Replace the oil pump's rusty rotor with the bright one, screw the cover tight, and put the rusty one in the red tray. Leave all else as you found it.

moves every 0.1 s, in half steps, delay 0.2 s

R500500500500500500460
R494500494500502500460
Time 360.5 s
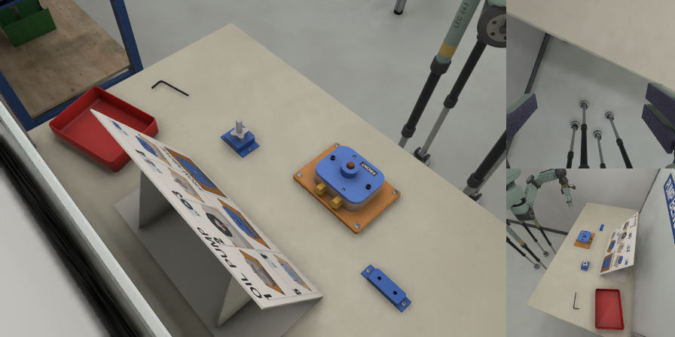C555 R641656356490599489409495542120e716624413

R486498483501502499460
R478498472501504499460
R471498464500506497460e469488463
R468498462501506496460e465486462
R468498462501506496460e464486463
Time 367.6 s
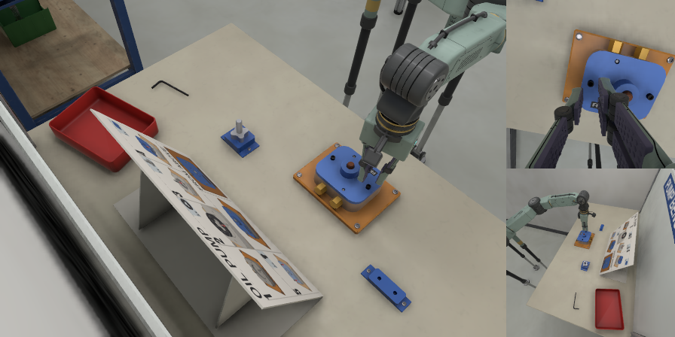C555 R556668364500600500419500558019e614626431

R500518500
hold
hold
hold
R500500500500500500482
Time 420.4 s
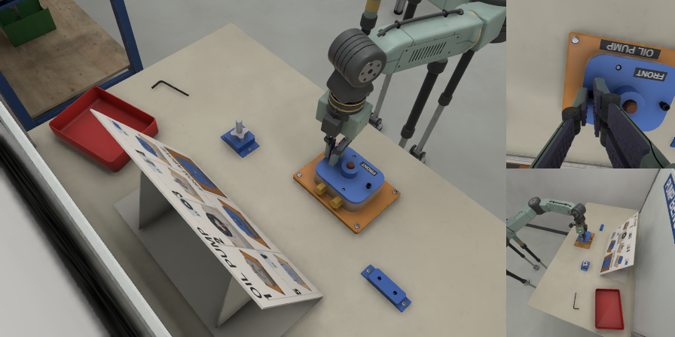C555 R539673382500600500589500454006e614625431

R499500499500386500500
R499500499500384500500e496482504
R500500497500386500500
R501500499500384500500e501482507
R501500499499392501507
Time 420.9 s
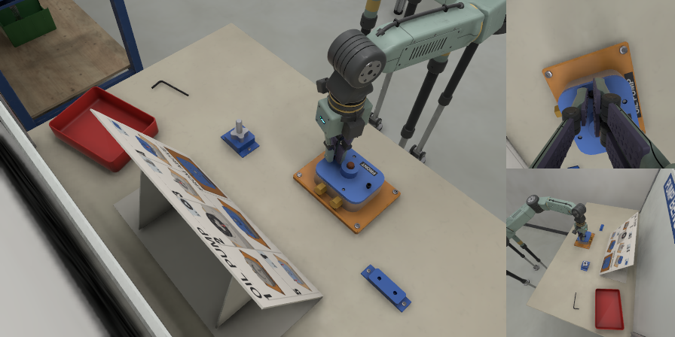C555 R539673382500600500581499558006e613620432

R500500500500436500500
R500500500500478500500
hold
hold
hold
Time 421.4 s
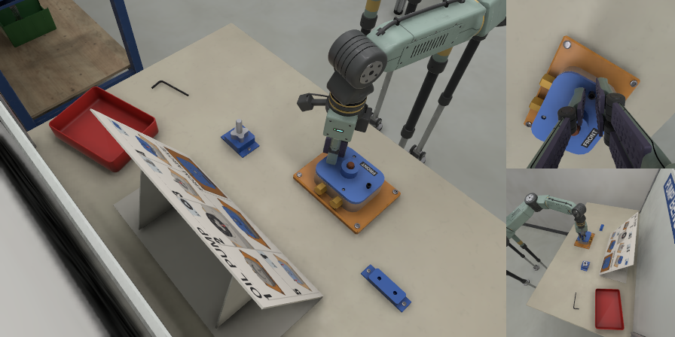C555 R539673381500600500532500595013e613618433

hold
R499500501500548500500e499502499
R499500501500596500500
R499500504500614500500e503518494
R499502507500618500500
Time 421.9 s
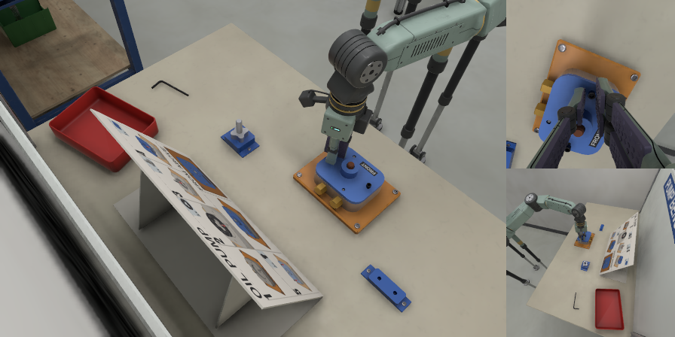C555 R539673382500600500554500584013e613618433

R499500504500616500500e501516496
R501500501500616500500
R503500500500612500500e501514496
R501502499500616500500
R500500497500614500500e494512494
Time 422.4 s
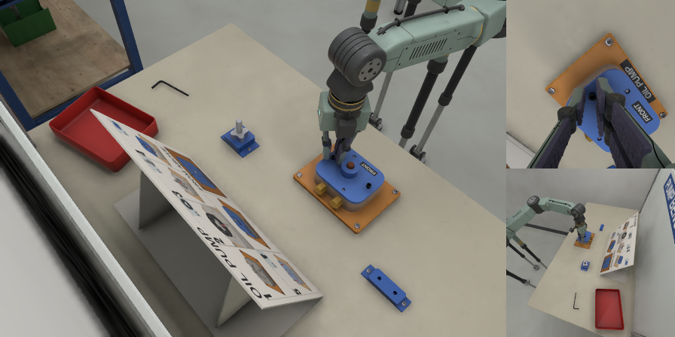C555 R539673382500600500598500480013e615624431

R499502499500614500500
R499500499499616499500e497510497
R497500500499616499500
R497500500500616500500e497510497
R499500501500616500500
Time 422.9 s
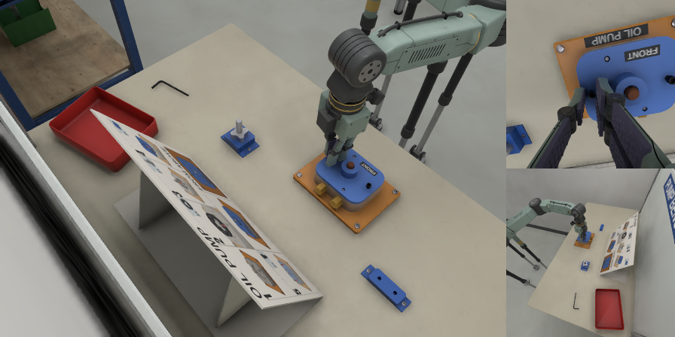C555 R539673382500600500528500404013e614628430

R501500501500618500500e501508499
R503500503500618500500
R504500499500614500500e501506499
R504500496500616500500
R503500497500614500500e503508500
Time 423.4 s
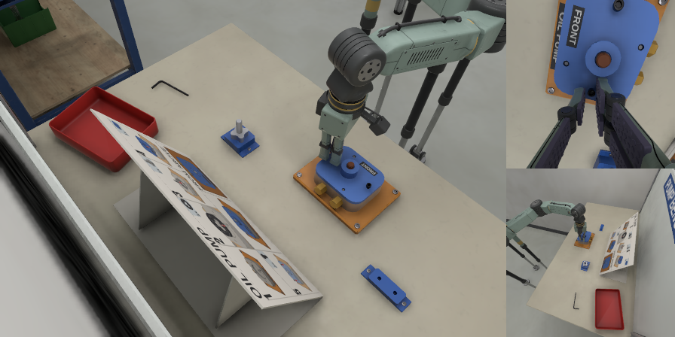C555 R539673382500600500435500424013e614630430

R501502499500614500500
R501500499500614500500e499508499
R499500499500614500500
R499500499500614500500e500506500
R501500499500606500494
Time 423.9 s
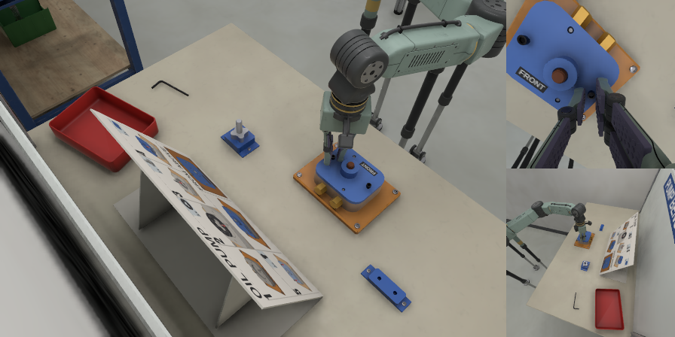C555 R540673382500600500406500533013e614633429

R501500499500568500500
R500500500500522500500
hold
hold
hold
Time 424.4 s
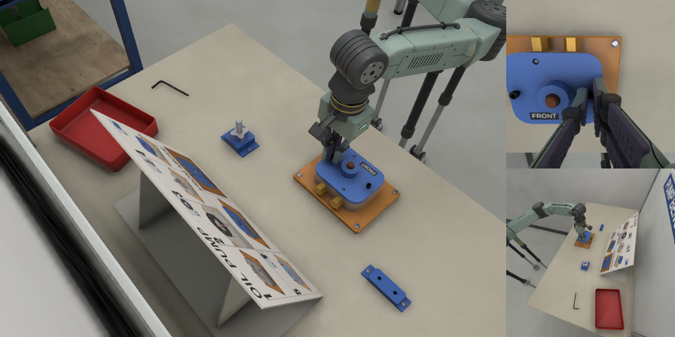C555 R540673381500600500434500575006e613634429

R500500500500452500500e501494501
R500500500500404500500e504482504
R499500501500388500500e506462509
R499500501500386500500
R499500501500382500500e501480504
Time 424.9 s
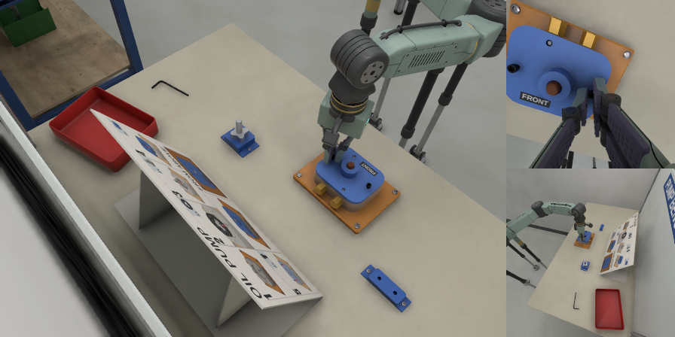C555 R540673382500600500404500528006e614630430

R499500501500384500500
R499500501499386499500e501486504
R499500501499384499500
R499500501500384500500e497482503
R499500501500382500500
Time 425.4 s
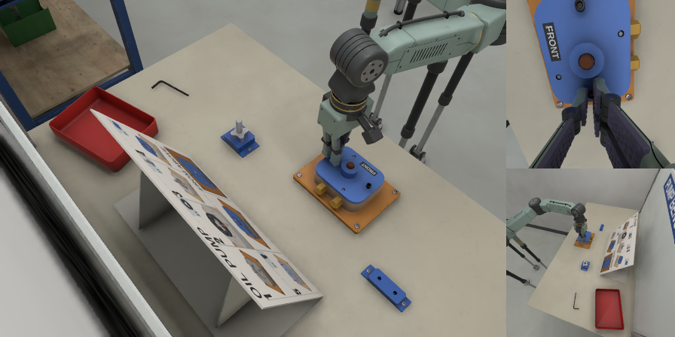C555 R540673382500600500431500428006e615626431

R497500500500384500500e499484504
R497500500500386500500
R497500500500384500500
R497500500500386500500
R497500500500386500500e497488503
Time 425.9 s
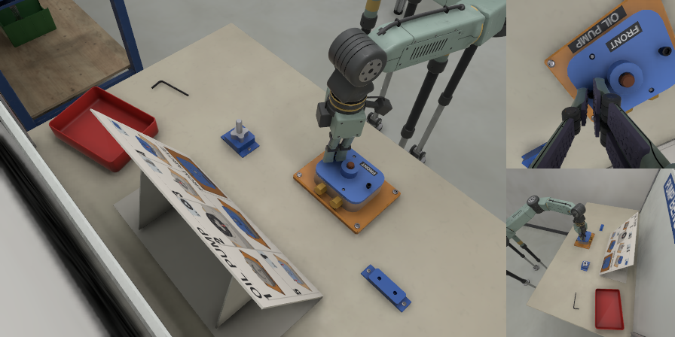C555 R540673382500600500523500403006e614623432

R497500500500386500500
R499500499500386500500e497482506
R499500499500386500500
R499500499500386500500e496480507
R499500499500382500500
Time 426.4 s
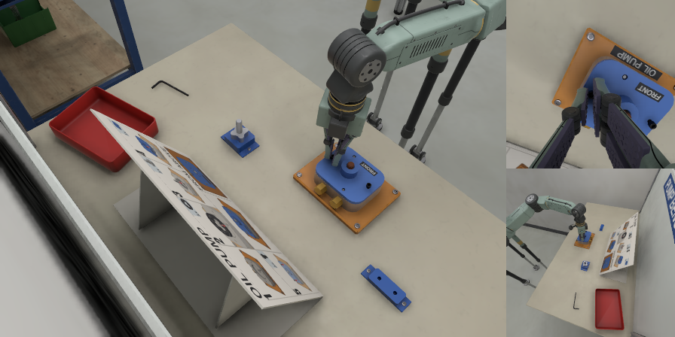C555 R539673382500600500597500474006e614620432

R499500499500382500500
R499500499500384500500e501504499
R500500500500386500500
R500500500499392501507
R500500500499432501500
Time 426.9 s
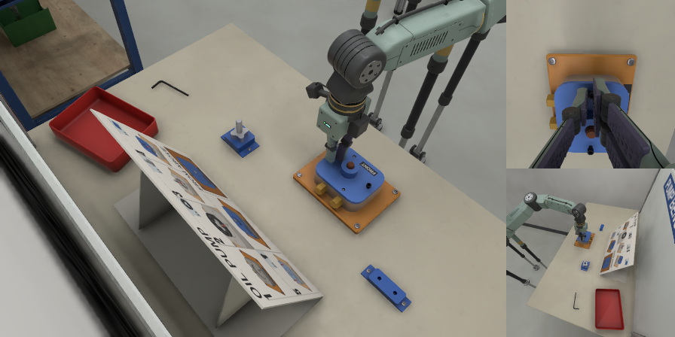C555 R539673381500600501567499574006e613617433

R500500500500476500500
hold
hold
hold
hold
R500500500500548500500
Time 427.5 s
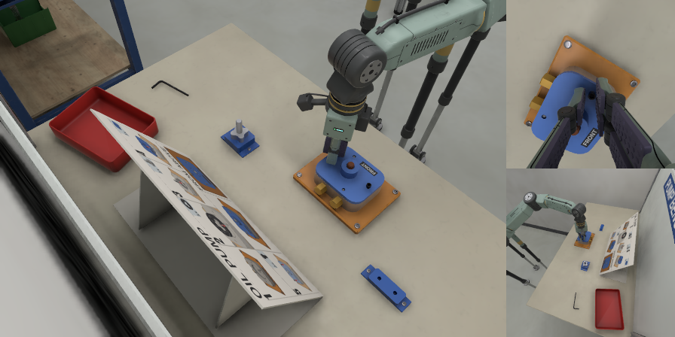C555 R539673381500600500532500595013e613616434

R499500501500596500500
R497502506500612500500e503518494
R497502508500616500500
R500500506500614500500e503518494
R501500501500616500500
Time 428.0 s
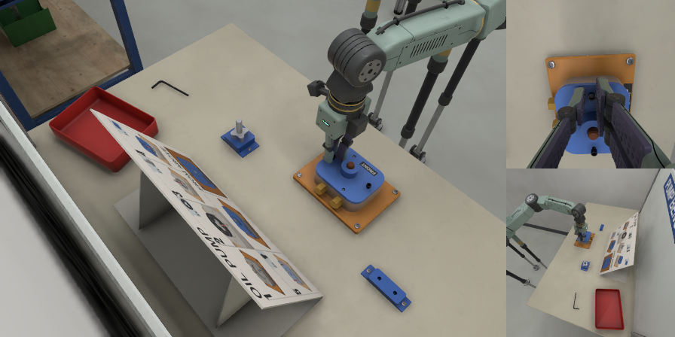C555 R539673382500600500590500544013e614620432

R503500497500616500500e501514496
R503502497501614499500
R500500497500614500500e496512496
R499500499500616500500
R497500500500616500500e496512496
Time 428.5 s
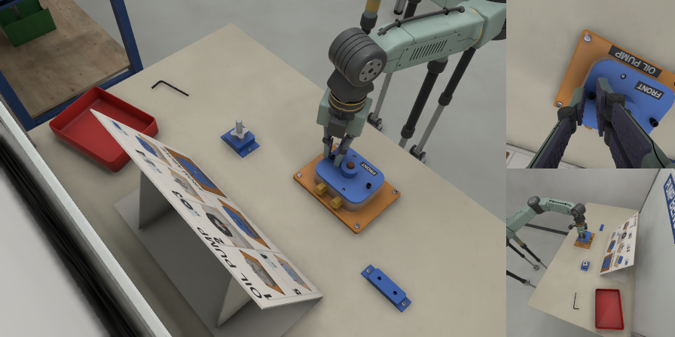C555 R540673382500600500586500450013e614624431

R497500500500614500500
R497500500500614500500e497508497
R499502501500614500500
R501500501500614500500
R504500501500614500500e506510500
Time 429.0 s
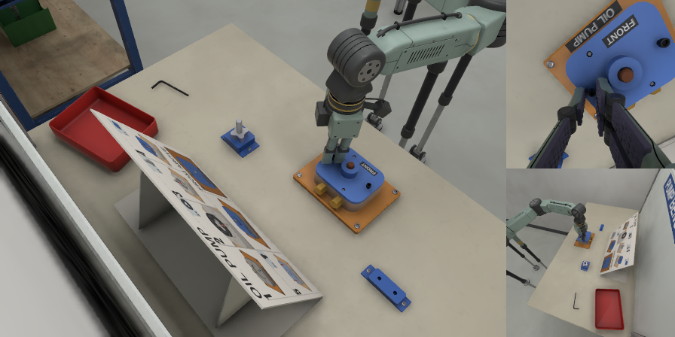C555 R539673382500600500484500401013e614628430

R504500499500616500500
R504500496500614500500e503508500
R503500497500616500500
R501500499500618500500e503508500
R500500500500616500500
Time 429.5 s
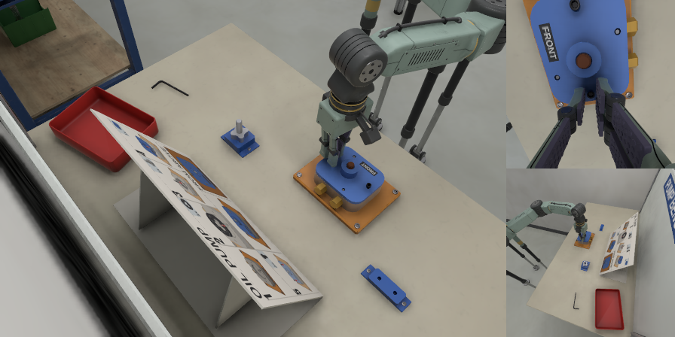C555 R540673382500600500405500468013e614632429

R499500499500618500500e500506500
R499500499500616500500
R500500497500606500494e500506500
R501500499500570500500
hold
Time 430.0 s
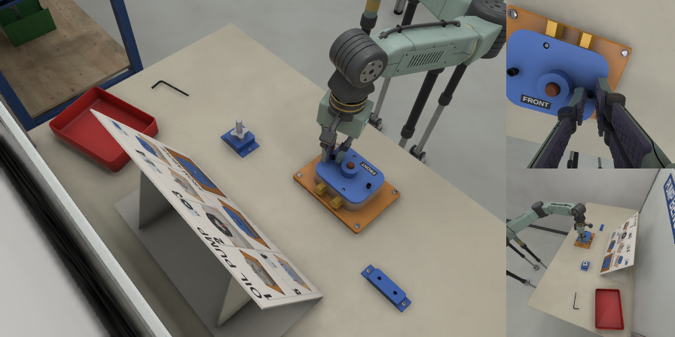C555 R540673382500600500421500561013e613633429

R500500500
hold
hold
R500500500500452500500
R500500500500404500500e503490503
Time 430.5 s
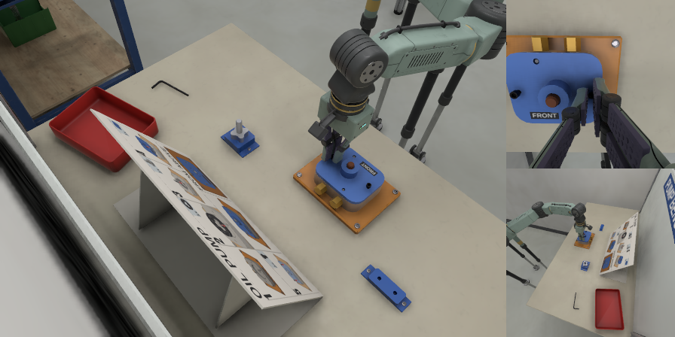C555 R540673381500600500434500575006e613634429

R501500501500386500500
R500500503500386500500e506494503
R499500501500384500500
R499500501500382500500e503490503
R499500501500386500500
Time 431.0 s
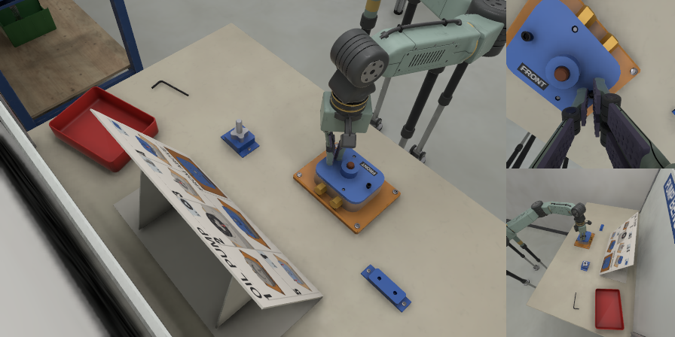C555 R540673382500600500401500484006e614632429

R499500501500386500500e504488504
R499500501500382500500
R499500501500386500500e499488501
R497500500500384500500
R497500500500384500500e496486501
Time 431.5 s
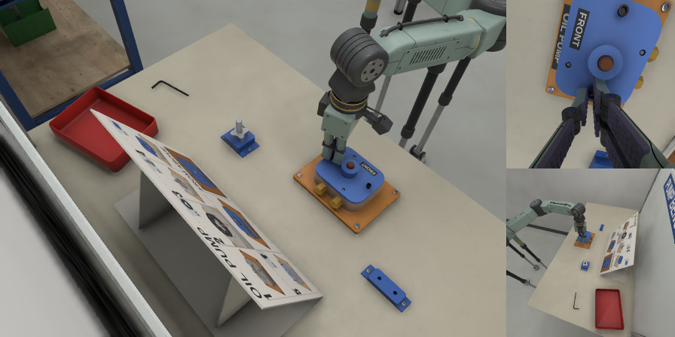C555 R540673382500600500458500409006e615630430

R497500500500382500500
R497500500500382500500e497484503
R497500500500386500500
R499500499500386500500e497484503
R499500499500384500500
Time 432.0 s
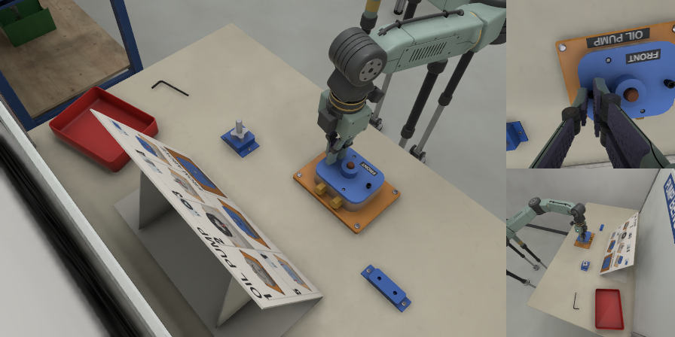C555 R539672382500600500569500428006e614626431

R499500499500386500500e499486504
R499500499500386500500
R499500499500382500500e497480506
R499500499500382500500
R499500499500386500500e497482506
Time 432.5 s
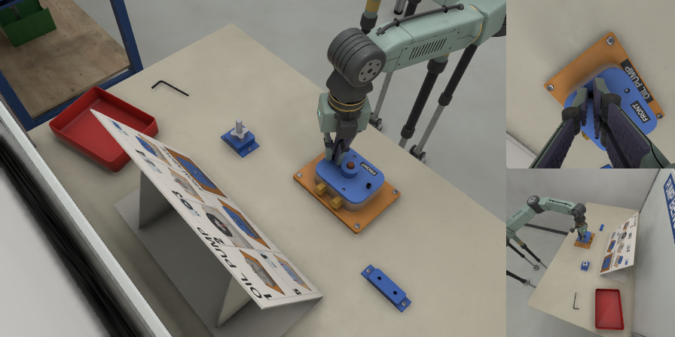C555 R539672382501600500596499529006e613621432

R501500499500386500500
R501500499499392501507e501480507
R500500500499432501500
hold
hold
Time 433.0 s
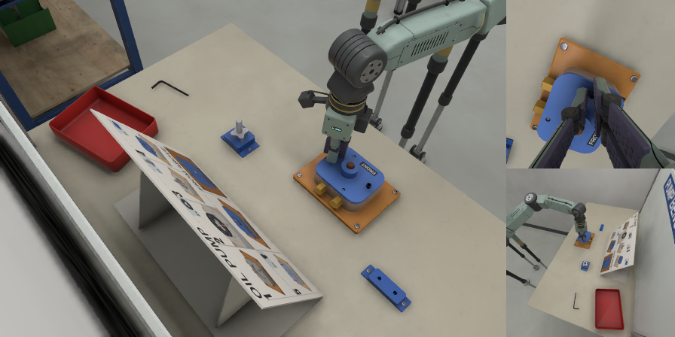C555 R539672381500600500533500594013e613617433

hold
hold
R500500500500548500500
R499500501500596500500e500516494
R499502504500614500500
R499500507500616500500e503516494
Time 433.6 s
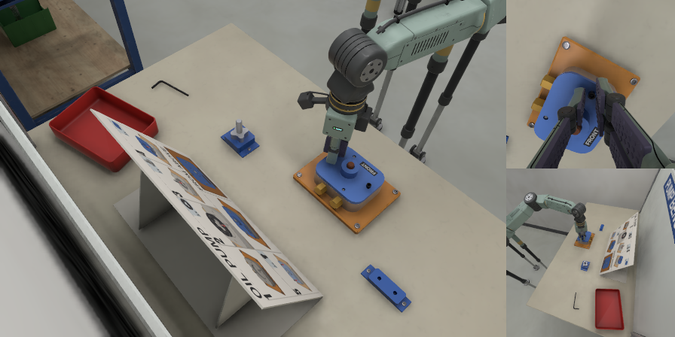C555 R539672382500600500545500589013e613618433

R499500504500616500500
R501500501500616500500e500514494
R503500500500618500500
R501500499500614500500e497514494
R500502497500616500500
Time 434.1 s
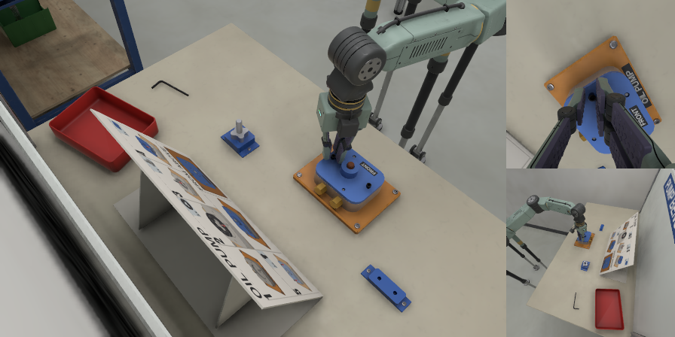C555 R539672382500600500600500501013e614622432

R499502499499616499500e494514494
R499500499500614500500
R497498500500614500500e497510497
R497500500500616500500
R499500501500614500500e497508497
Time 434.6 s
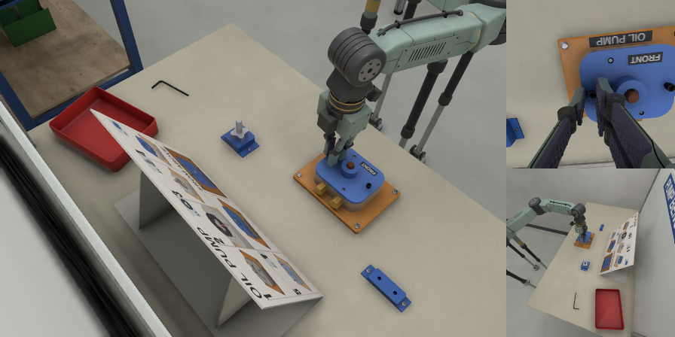C555 R539672382500600500538500407013e614628430

R501502501500616500500
R504500501500616500500e506510500
R504500499500616500500
R504500496500616500500e503508500
R503502497500614500500
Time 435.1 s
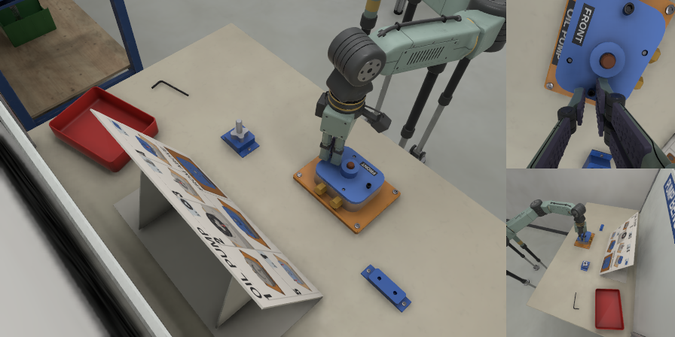C555 R539672382500600500444500417013e614630430

R501500499500616500500e499506499
R500500500500616500500
R499500499499614501500e503506500
R500500497500616500500
R501500499500608500487e500502500
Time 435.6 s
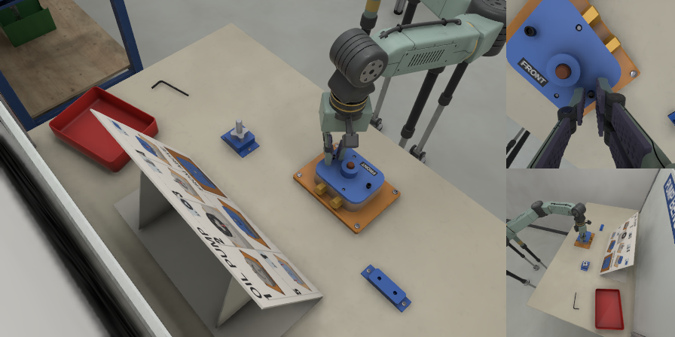C555 R540672382500600500402500521013e614633429

R500500500500568500500
R501498499500522500500
R500500500500504500500
R500500500
hold
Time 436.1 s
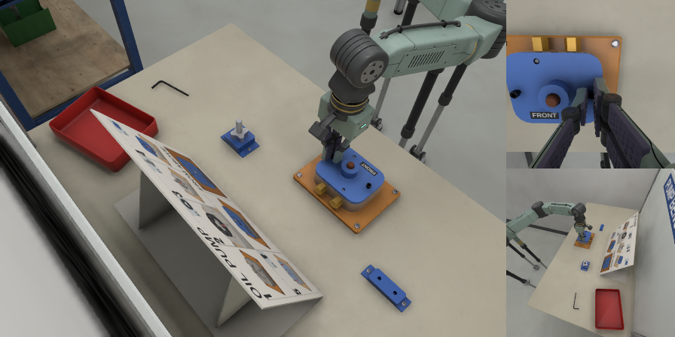C555 R540672381500600500434500575006e613633429

hold
hold
R500500500500454500500
R500500500500408500500e503490503
R499500501500394500500e504466507
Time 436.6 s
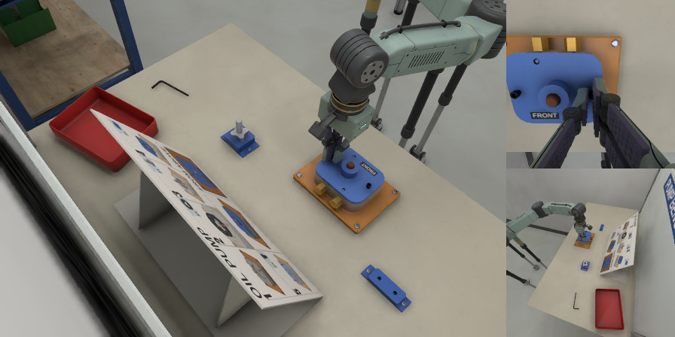C555 R540672381500600500430500572005e613633429

R499500501500394500500e506466509
R499500501499392499500
R499500501499392499500e501486504
R499500501500392500500
R499500501500392500500e500486503
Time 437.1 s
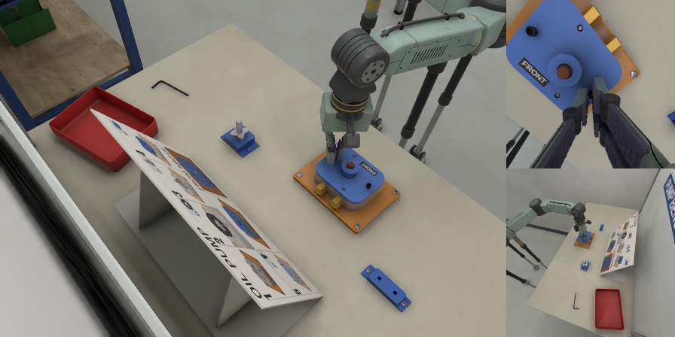C555 R540672382500600500401500489004e614628430

R499500501500392500500
R499500501500390500500e497484503
R497500500500390500500
R497500500500392500500e496482504
R497500500500392500500
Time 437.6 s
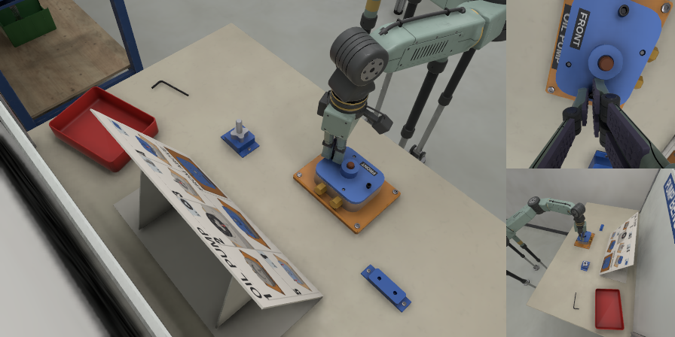C555 R540672382500600500468500405004e615624431

R497500500500394500500
R497500500500392500500
R499500499500392500500
R499500499500392500500e497488503
R499500499500394500500
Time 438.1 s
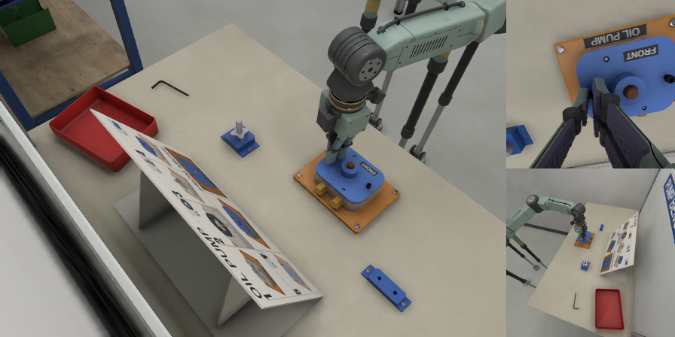C555 R539672382500600500565499424004e614621432

R499500499501392501500e497482506
R499500499501390501500
R499500499500390500500
R499500499500390500500
R500500500500390500500e501500501
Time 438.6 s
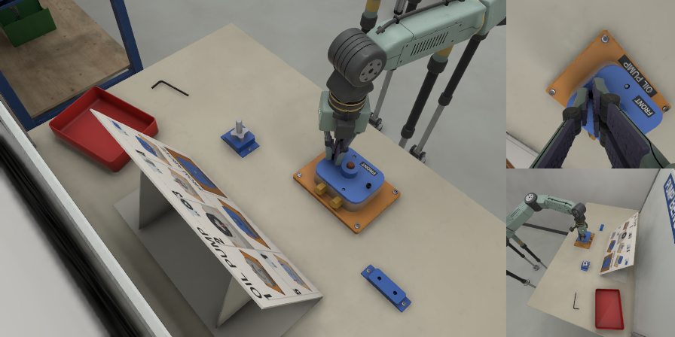C555 R539672382500600500600500504004e613617433

R501500499500390500500
R500498500500392500500
R500496500500398500500
R500496500499438501500
hold
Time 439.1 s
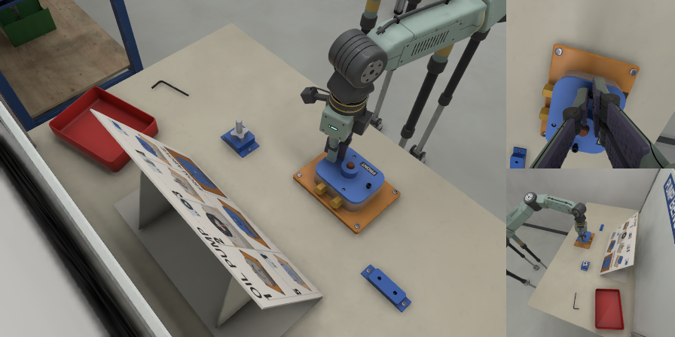C555 R539672381500600501547499588004e613616434

R500496500500496500500
hold
hold
hold
hold
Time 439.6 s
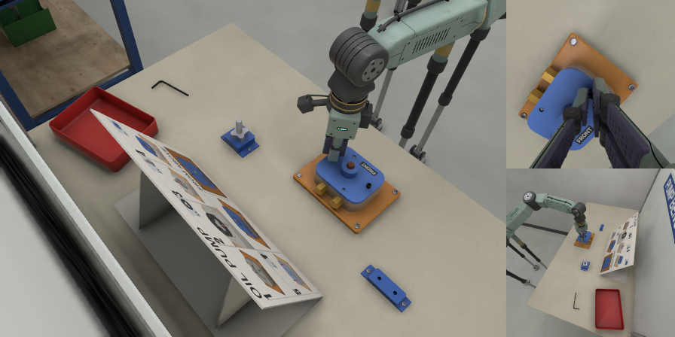C555 R539672381500600500520500598004e613615434

R500500500500502500510
R500500500500502500507
hold
hold
R500494500
R500484500e499500499
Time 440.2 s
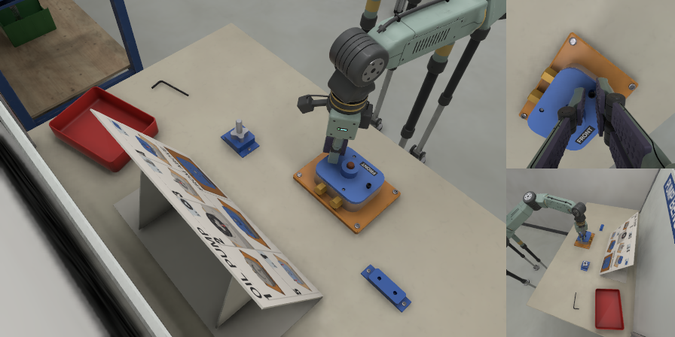C555 R540672381500600500521500598013e613615434

R501466504499506499500e501504499
R504448510497518500500e508496503
R513434518494540500534
R521424530490564498500
R524426536489580497500e535470524
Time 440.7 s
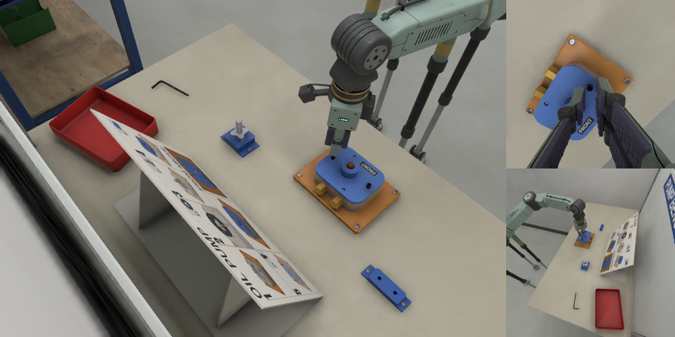C555 R540665382500600499527501596013e614615434

R522432534489588494500e534474523
R518448527489590491500e528486517
R514460517487592490500e523494512
R511472509486596486500e520502506
R508486500486596483500e516508502
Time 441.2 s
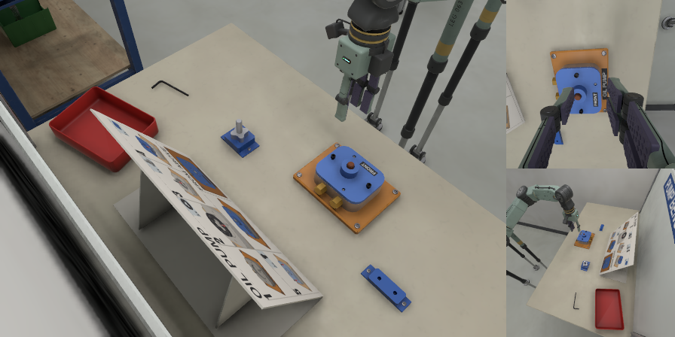C555 R546646391499599489585507553046e623608440

R504500496487596482500e513512499
R502510490485596479500
R502516484485598476500e513518496
R500518483485598473500e511516497
R499516484485598470500e510514499
